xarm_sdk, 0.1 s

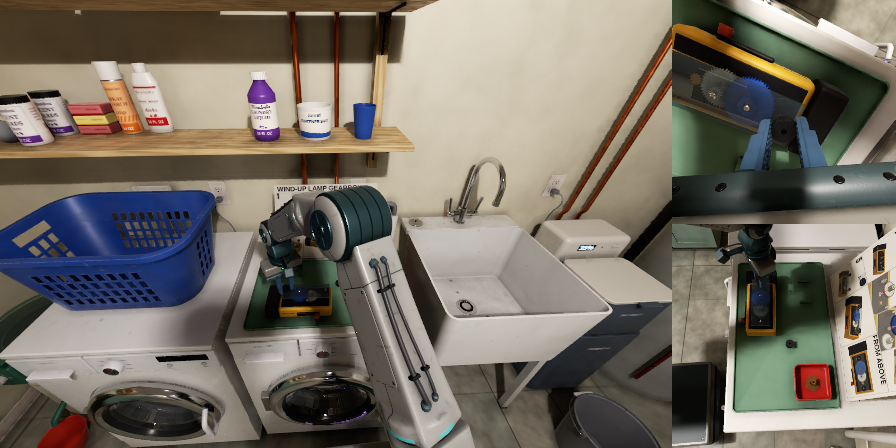R 562 254 98, 1 0 -100, -43 90 0, 24. Base. Camera 11 142 715, 82 -7 -57, -9 -100 0
arm.set_servo_cartesian([562.4, 253.8, 97.9, -180.0, 0.4, -154.2])
arm.set_gripper_position(184)
base.move(0.0, 0.0, 0.0)

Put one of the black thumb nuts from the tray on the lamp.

arm.set_servo_cartesian([561.2, 254.2, 95.8, -180.1, -0.1, -185.2])
arm.set_gripper_position(0)
